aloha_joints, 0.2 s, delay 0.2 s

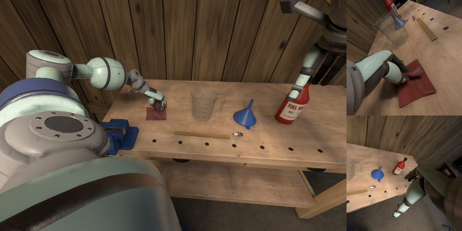R joints 116 5 -90 90 -102 90 -94, 524 101 366, 0 0 -100, 100 0 0, 96, tips 15 -12 123, 21 106 124, 4 106 125, -13 107 122. L joints 58 88 -86 76 137 -42 -74, 436 597 26, 0 1 -100, -83 56 1, 1, tips 15 -39 125, 24 -56 126, 6 -55 125, -10 -41 59. Torso joints 482. Camera 104 64 554, 47 57 -68, 76 -65 -1
[1.005, 1.533, -1.502, 1.331, 2.384, -0.732, -1.285, 0.01, 0.015, -0.039, 0.125, 0.024, -0.056, 0.126, 0.006, -0.055, 0.125, -0.010, -0.041, 0.059, 2.016, 0.079, -1.563, 1.575, -1.784, 1.564, -1.645, 1.00, 0.015, -0.012, 0.123, 0.021, 0.106, 0.124, 0.004, 0.106, 0.125, -0.013, 0.107, 0.122, 0.482]

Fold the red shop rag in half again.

[1.005, 1.533, -1.502, 1.332, 2.384, -0.732, -1.285, 0.24, 0.015, -0.027, 0.124, 0.023, -0.066, 0.125, 0.006, -0.066, 0.125, -0.010, -0.039, 0.066, 2.016, 0.079, -1.563, 1.576, -1.784, 1.564, -1.645, 1.00, 0.015, -0.012, 0.123, 0.021, 0.106, 0.124, 0.004, 0.106, 0.125, -0.013, 0.107, 0.122, 0.482]
